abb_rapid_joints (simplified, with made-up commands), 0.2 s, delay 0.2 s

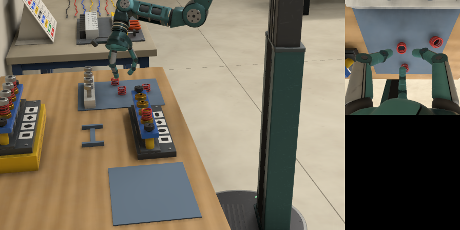R joints 8 17 84 39 -91 106, 497 8 935, 0 0 -100, -35 -94 0, 51, tips 0 -34 152, 29 17 152, -29 17 152. Torso joints 832. Base. Camera 270 2016 1627, 1 -92 -40, -100 -1 -1
MoveAbsJ [8.4,17.0,83.9,39.0,-90.8,106.5], v10, fine, tool0;
g_MoveTo 50.9;
Set_thumb [0.0,-33.6,152.0];
Set_index [29.2,16.9,151.9];
Set_middle [-29.4,17.0,152.3];
Set_torso [832.2];
Set_base [0.0,0.0,0.0];

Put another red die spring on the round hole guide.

MoveAbsJ [8.1,16.6,76.4,38.9,-84.1,101.5], v150, fine, tool0;
g_MoveTo 50.8;
Set_thumb [0.0,-33.2,151.9];
Set_index [29.3,16.9,151.8];
Set_middle [-29.3,16.7,152.2];
Set_base [-0.1,0.0,0.0];
